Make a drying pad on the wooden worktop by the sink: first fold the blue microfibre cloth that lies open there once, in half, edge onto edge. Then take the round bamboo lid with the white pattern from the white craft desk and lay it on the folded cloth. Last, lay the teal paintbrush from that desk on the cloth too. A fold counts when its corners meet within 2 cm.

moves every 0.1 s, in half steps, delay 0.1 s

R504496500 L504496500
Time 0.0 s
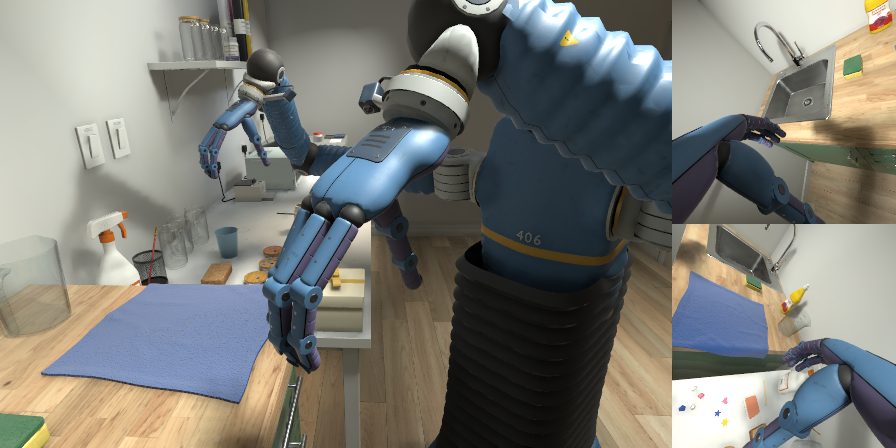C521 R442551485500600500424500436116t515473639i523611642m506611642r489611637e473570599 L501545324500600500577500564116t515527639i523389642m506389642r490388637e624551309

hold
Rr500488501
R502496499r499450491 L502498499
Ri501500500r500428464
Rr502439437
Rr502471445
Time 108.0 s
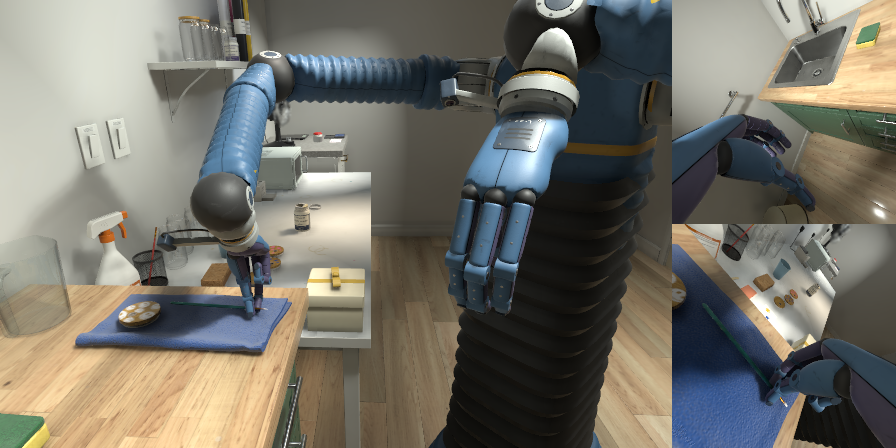C521 R457598409506599489506510599002t515533644i524551641m507548642r490536558e461503505 L533547339504600506557493582070t515501643i523416642m506416642r489415638e660500308

R499496503
Rt501511499i499496499m499494497
hold
Rt501510499m499495497
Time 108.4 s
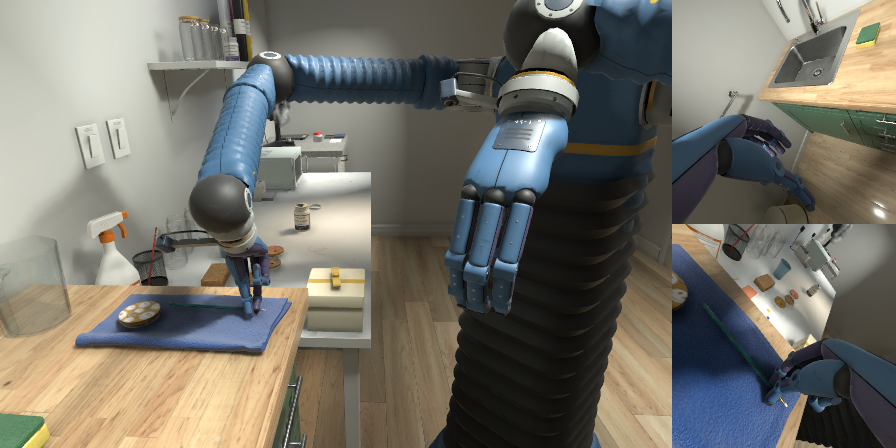C521 R456599409506599489506511599002t515533644i524551642m506548642r490536558e461503505 L533547339504600506557493582070t515501643i523416642m506416642r489415638e660500308

Rt500506500i499497499m500498498r501498503
Rt500501500i499499499m500502499r501498506
Rt500498500i500501500m500504500r501497511
Rt500497500m500504500r500497509
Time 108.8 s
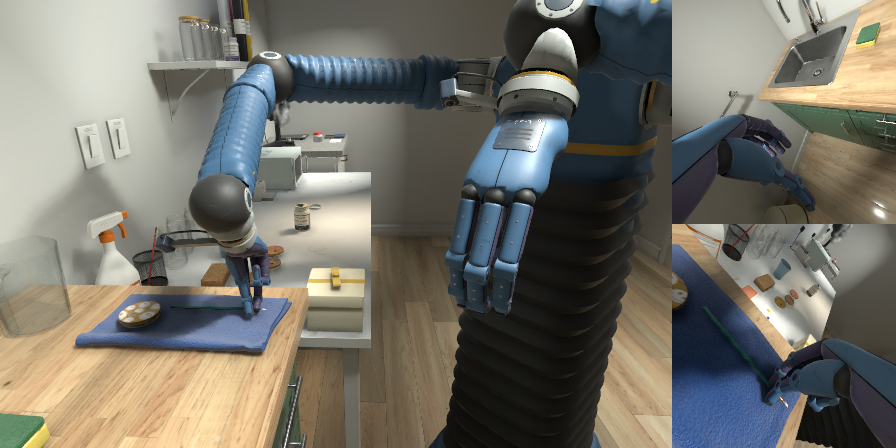C521 R456599409506599489506511599004t515533644i524552642m506550642r491534562e461503505 L533547339504600506557493582070t515501643i523416642m506416642r489415638e660500308

Rt500495500i500503500m500505500r500498506
Rm500503500
Rt500498500i500502500m500501500
Rt500498500i500502500m500501500
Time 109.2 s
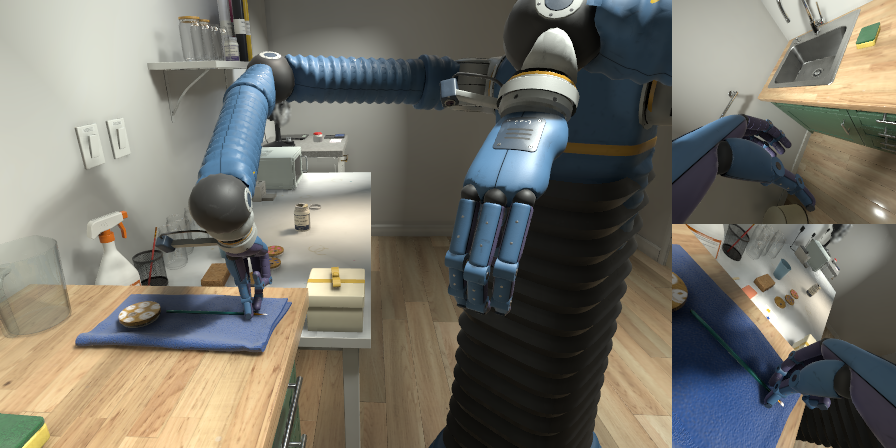C521 R456599409506599489506511599011t515529644i524554642m506555642r491531570e461503505 L533547339504600506557493582070t515501643i523416642m506416642r489415638e660500308

Rt500497500i500502500m500502500
hold
hold
Rt500497500i500502500m500502500
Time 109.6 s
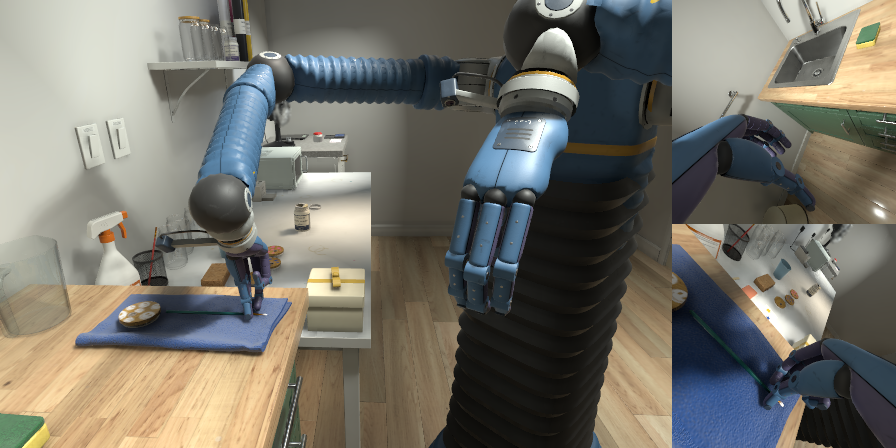C521 R456599409506599489506511599016t515526644i524557642m506557642r491531570e461503505 L533547339504600506557493582070t515501643i523416642m506416642r489415638e660500308

Rt500497500i500503500m500502500
R501496502i500502500m500502500
hold
Rt500497500i500502500m500502500
Rt500497500m500503500
Rt500497500i500502500m500502500
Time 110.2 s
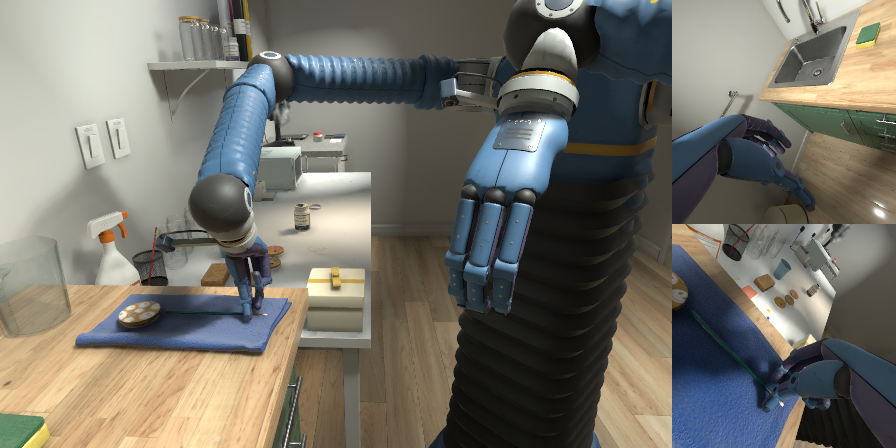C521 R456599409506599489506511599023t515523644i524561642m506561642r491531570e461503505 L533547339504600506557493582070t515501643i523416642m506416642r489415638e660500308

hold
R502494504t500498500i500502500m500502500
R502488504t500498500
R501476502t500498500i500502500m500502500
R501460502t500498500i500502500m500502500
